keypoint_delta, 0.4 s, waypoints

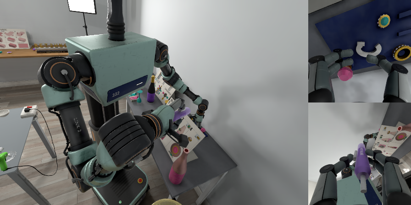R 106 283 331, 58 34 74, -25 94 -24, 27, tips 0 -22 146, 12 21 147, -12 22 147. L 436 841 832, 0 100 0, -8 0 100, 27, tips 0 23 129, 12 -22 131, -12 -22 131. Base. Camera 899, 6 60 80, 99 -10 0

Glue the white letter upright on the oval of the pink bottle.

R500500500497514496504486503t500505498i500496499m500496499 L500555500500500495501500504t500500500i500500500m500499499 B500500500
